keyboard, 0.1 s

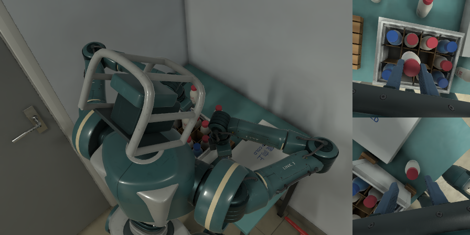R 90 937 587, 9 100 1, 11 0 -99, 52. L -43 902 785, 20 97 16, 64 0 -77, 29. Base. Camera 1883, -7 76 64, 100 9 0

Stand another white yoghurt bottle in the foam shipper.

R> d1 f4 s1 L> x29
